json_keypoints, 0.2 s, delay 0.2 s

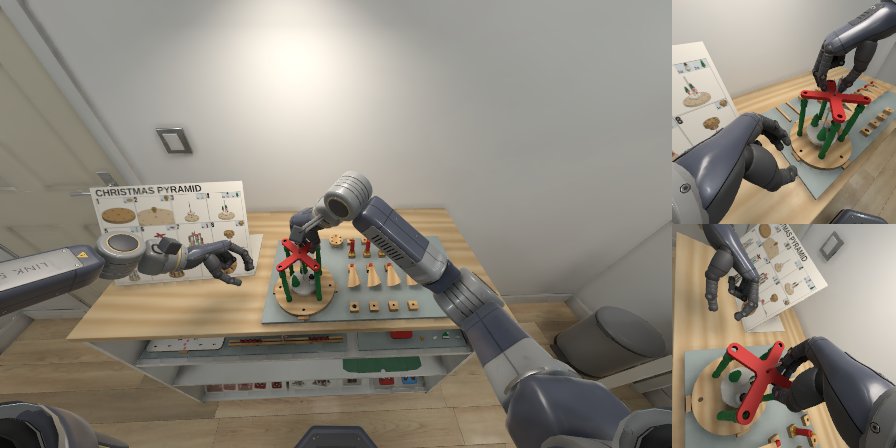R 510 79 183, 3 0 -100, 65 76 2, 15, tips 15 30 124, 24 61 125, 6 60 126, -10 43 56, -22 42 51. L 452 241 141, -15 -55 -82, -96 27 0, 31, tips 15 -24 124, 24 -70 125, 6 -70 125, -10 -40 66, -21 -39 60. Base. Camera 118 2 614, 74 0 -67, 1 -100 0
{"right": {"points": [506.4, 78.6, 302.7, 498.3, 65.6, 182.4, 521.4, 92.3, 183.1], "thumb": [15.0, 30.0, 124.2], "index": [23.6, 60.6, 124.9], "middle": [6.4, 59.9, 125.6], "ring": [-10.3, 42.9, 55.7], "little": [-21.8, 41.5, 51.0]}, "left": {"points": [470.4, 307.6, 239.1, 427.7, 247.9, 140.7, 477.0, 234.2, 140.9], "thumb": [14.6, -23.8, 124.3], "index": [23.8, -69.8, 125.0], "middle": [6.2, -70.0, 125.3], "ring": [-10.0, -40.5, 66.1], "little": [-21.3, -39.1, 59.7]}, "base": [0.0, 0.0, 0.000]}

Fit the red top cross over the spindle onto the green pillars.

{"right": {"points": [506.8, 77.9, 298.6, 503.5, 70.6, 178.5, 516.9, 86.0, 178.9], "thumb": [16.3, 44.0, 120.1], "index": [22.6, 54.7, 123.1], "middle": [5.7, 52.4, 122.3], "ring": [-10.2, 42.9, 56.0], "little": [-21.1, 40.7, 51.8]}, "left": {"points": [470.3, 307.5, 239.2, 427.7, 247.9, 140.8, 476.8, 234.3, 141.0], "thumb": [14.7, -23.7, 124.4], "index": [23.8, -69.9, 125.0], "middle": [6.1, -70.1, 125.3], "ring": [-10.1, -40.6, 65.9], "little": [-21.1, -39.1, 59.9]}}
